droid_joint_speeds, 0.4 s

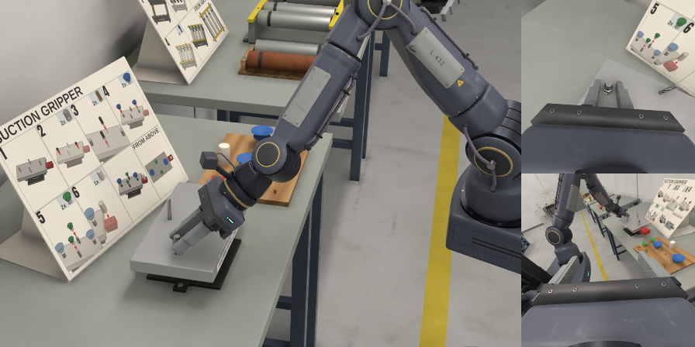R joints 18 18 4 102 48 89 68, 394 -134 320, -13 95 -27, 98 8 -20, 110. L joints 4 41 -57 102 139 20 55, 468 617 109, 54 54 -65, 71 -70 0, 28. Torso joints 524. Camera -351 1575 951, 49 -72 -49, -82 -57 1

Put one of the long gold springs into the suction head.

[0.00, 0.00, 0.00, 0.00, 0.00, 0.00, 0.00, 0.00, -0.07, -0.17, 0.02, 0.02, -0.11, -0.14, 0.01, 0.75, 0.000]
